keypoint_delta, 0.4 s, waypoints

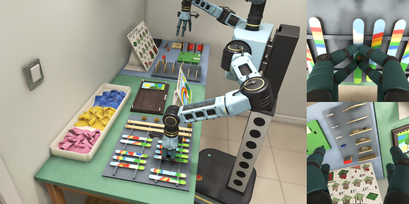R 217 477 1571, 0 100 0, -48 0 -88, 112, tips 19 -66 131, 19 66 131, -19 66 131, -19 -66 131. L 86 762 713, 0 100 0, 18 0 98, 2, tips 18 9 129, 19 -9 129, -19 -9 129, -19 9 129. Base. Camera 798, 1 56 83, 100 -2 0

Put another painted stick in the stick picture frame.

R501500501500500499500500499 L494471538501500497502500506t500495498i500509496m500510495r500489496 B500500500
